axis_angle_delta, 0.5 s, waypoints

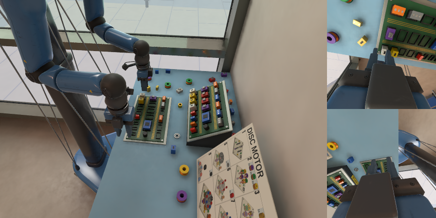R 256 -277 167, 0 0 -100, -100 1 0, 30. L 264 95 86, 0 -1 -100, 2 -100 1, 24. Base. Camera 452 -717 761, -8 69 -72, 99 10 0

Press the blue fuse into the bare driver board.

right position: 0.0 0.0 0.0; rotation: -0.57 0.76 -0.32 0.1
left position: 2.4 19.3 -0.3; rotation: 0.34 0.09 0.94 1.1
base: 0.0 0.0 0.0
